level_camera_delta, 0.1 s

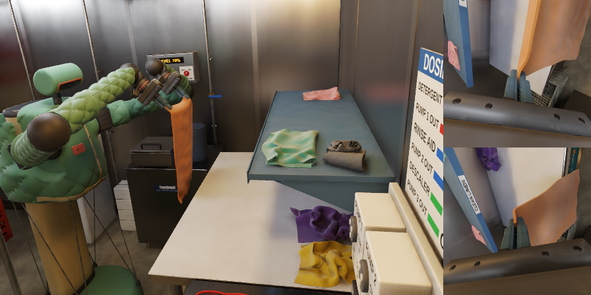R -248 345 1468, 69 72 -9, -71 70 9, 3. L -197 355 1702, 67 72 -21, -68 70 22, 3. Base. Camera 1646, -3 34 94, 100 8 0

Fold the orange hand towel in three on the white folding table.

R500500500500500500498 L500500500500500500498 B500500500
